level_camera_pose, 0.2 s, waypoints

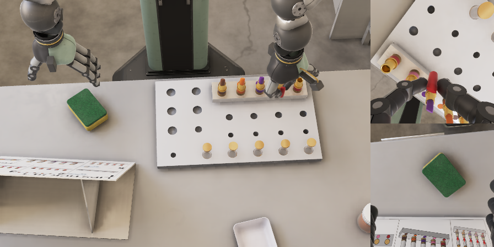R -302 1178 739, 0 100 0, 100 0 3, 126, tips 0 -75 145, 23 74 147, 0 74 147, -23 74 147. L 206 1226 724, 4 100 3, -76 5 -65, 8, tips 0 14 144, 23 -87 141, 0 -12 146, -23 -89 139. Base. Camera 2255, -2 89 46, 100 2 0
R424795435500600500600500503126t500500500i500500500m500500500r500500500 L551807431504600503424505435008t500500500i500500500m500500500r500500500 B500500500

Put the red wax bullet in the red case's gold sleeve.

R425795435500600500600500503126 L559807439504600504423506437000t500495498i500502502m500507498r500504502
